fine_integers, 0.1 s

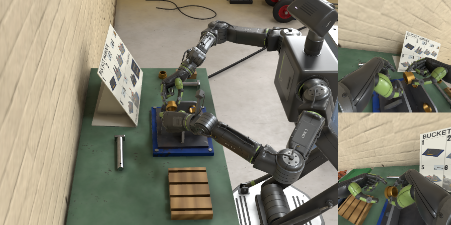R 559 97 1033, -2 80 -60, 100 2 0, 16, tips 14 25 124, 15 67 126, 6 45 63, -10 42 56, -22 42 51. L 559 158 1021, 1 -84 -54, -100 -2 1, 36, tips 15 -11 124, 15 -82 125, 6 -43 74, -10 -40 66, -21 -39 59. Base. Camera 646 1501 2072, -4 -79 -61, -100 3 3
55877,9701,103261,-16472,-16798,-8195,1647,1386,2479,12421,1462,6713,12572,650,4539,6303,-969,4225,5589,-2173,4152,5112,55857,15796,102084,16332,-15958,8869,3628,1476,-1134,12418,1522,-8198,12539,612,-4326,7401,-974,-4016,6590,-2147,-3936,5932,0,0,0

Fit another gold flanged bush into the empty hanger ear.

55749,10270,103349,-16240,-16586,-8459,126,1715,4476,11857,1805,4691,11909,648,4461,6370,-979,4246,5565,-2138,4152,5109,55843,15772,102111,16330,-15962,8871,3639,1486,-1109,12418,1442,-8200,12534,612,-4363,7349,-978,-4002,6541,-2122,-3927,5875,-3,-5,2
